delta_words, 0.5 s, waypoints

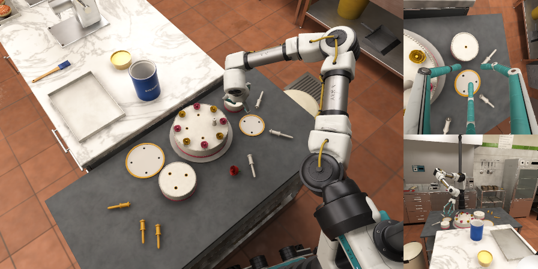R 145 1131 837, 19 91 37, 98 -16 -11, 56, tips 0 -34 199, 30 17 199, -29 17 200. Base. Camera 1258, -3 86 51, 100 3 0

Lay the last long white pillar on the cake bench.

R left 117 up 27 near 74 tipnear 19 cw 12 tipleft 13 open 1t500500500i501500500m500500500 B500500500
